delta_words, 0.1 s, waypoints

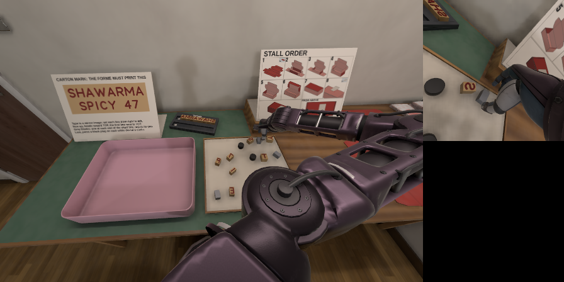R 225 471 449, 0 100 0, 7 0 100, 27, tips 13 12 104, 12 67 105, 5 37 63, -8 34 55, -18 33 50. Base. Head -49 49. Camera 527, 0 75 66, 100 0 0

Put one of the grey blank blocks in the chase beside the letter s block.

R down 24 away 1 cw 2 open 1t500500500i500500500m500500500r500500500l500500500 B500500500 E501500
